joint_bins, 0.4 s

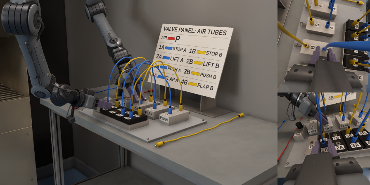R joints -5 30 -87 69 45 19 33, 204 -67 70, 68 64 -36, 69 -73 0, 28. L joints 8 29 -69 85 0 -27 29, 332 32 66, 41 -44 -80, -73 -68 0, 28. Torso joints 745. Base. Camera 428 -1407 472, -6 97 -25, 100 6 -1

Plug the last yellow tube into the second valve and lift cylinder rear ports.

125 140 120 139 138 127 129 77 122 147 130 159 127 118 130 77 129 128 128 128
